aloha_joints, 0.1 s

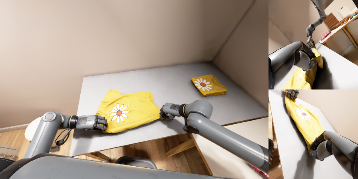R joints 1 68 -37 138 46 -48 4, 394 -149 833, 0 0 -100, 58 82 0, 0, tips 17 42 121, 24 57 124, 6 54 123, -13 53 121. L joints -34 22 14 129 100 -86 -80, 292 197 837, 12 -56 -82, -16 80 -58, 0, tips 18 -42 122, 24 -58 124, 6 -57 124, -13 -53 121. Torso joints 657. Base. Camera 126 8 1406, 62 7 -78, 11 -99 0
[-0.589, 0.387, 0.238, 2.250, 1.750, -1.506, -1.401, 0.00, 0.018, -0.042, 0.122, 0.024, -0.058, 0.124, 0.006, -0.057, 0.124, -0.013, -0.053, 0.121, 0.011, 1.191, -0.648, 2.411, 0.801, -0.837, 0.075, 0.00, 0.017, 0.042, 0.121, 0.024, 0.057, 0.124, 0.006, 0.054, 0.123, -0.013, 0.053, 0.121, 0.657, 0.000, 0.000, 0.000]

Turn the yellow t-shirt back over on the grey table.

[-0.594, 0.383, 0.231, 2.240, 1.745, -1.504, -1.417, 0.00, 0.019, -0.051, 0.118, 0.024, -0.050, 0.121, 0.006, -0.054, 0.122, -0.013, -0.054, 0.121, -0.002, 1.183, -0.659, 2.397, 0.783, -0.822, 0.066, 0.00, 0.019, 0.051, 0.118, 0.023, 0.049, 0.121, 0.006, 0.054, 0.123, -0.013, 0.053, 0.121, 0.657, 0.000, 0.000, 0.000]
